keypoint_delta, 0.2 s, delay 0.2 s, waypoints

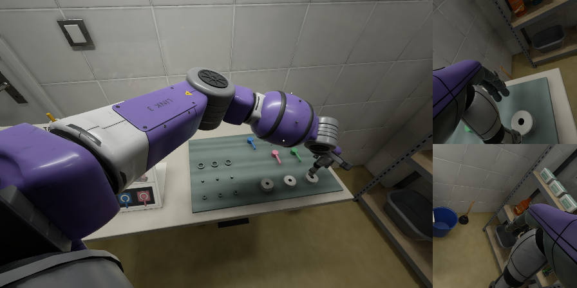R 542 148 -27, 0 100 0, 60 0 80, 96, tips 15 -12 123, 21 106 124, 4 106 125, -13 107 122. L 348 471 346, 0 100 0, -84 0 -54, 57, tips 15 -11 124, 24 -83 125, 6 -83 125, -10 -40 66. Base. Head 37 46. Camera 557, 0 72 70, 100 0 0

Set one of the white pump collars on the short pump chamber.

R500500500500500500500500500 L500529500497500497504500502t500500500i499500500m500500500r500500499 B500500500
